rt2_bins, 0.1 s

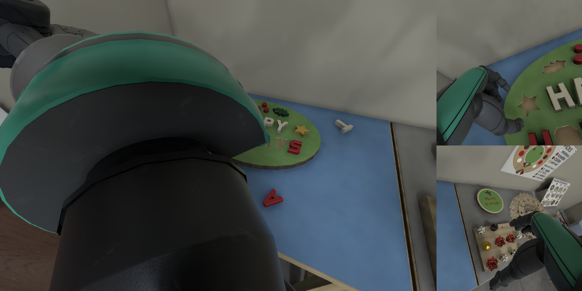R 425 67 381, 0 0 -100, 100 0 0, 96, tips 15 -12 123, 21 106 124, 4 106 125, -13 107 122, -28 104 102. L 203 672 76, 19 -13 -97, -58 -82 -1, 37, tips 15 -11 124, 15 -82 126, 7 -44 74, -10 -40 66, -22 -40 59. Base. Head 71 47. Camera 60 75 500, 16 64 -75, 94 -33 -8

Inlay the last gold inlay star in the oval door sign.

0 128 128 128 128 128 128 0 128 128 128 128 128 128 128 128 128 128 128 128 128 128 128 113 141 128 131 133 141 155 128 128 128 128 128 128 128 128 128 128 128 128 128 128 128 128 128 128 128 128
